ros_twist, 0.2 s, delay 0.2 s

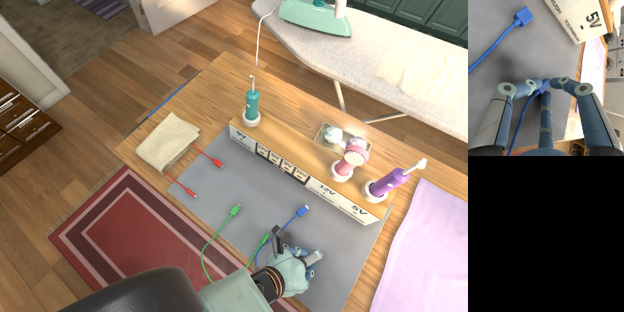R 493 -266 32, 63 -43 -64, -22 -90 39, 17, tips 0 -16 146, 14 8 146, -15 9 146. Base. Camera 379 -141 661, 37 25 -89, 51 -86 -3

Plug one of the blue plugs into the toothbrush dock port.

twist: {linear: {x: 0.000, y: 0.000, z: -0.003}, angular: {x: 0.00, y: 0.00, z: 0.00}}
gripper: {position: 0.000}
thumb: {thumb_x: 0.000, thumb_y: 0.010, thumb_z: -0.006}
index: {index_x: -0.005, index_y: -0.001, index_z: 0.000}
middle: {middle_x: 0.009, middle_y: -0.006, middle_z: -0.006}
cmd_vel: {linear: {x: 0.000, y: 0.000}, angular: {z: 0.00}}
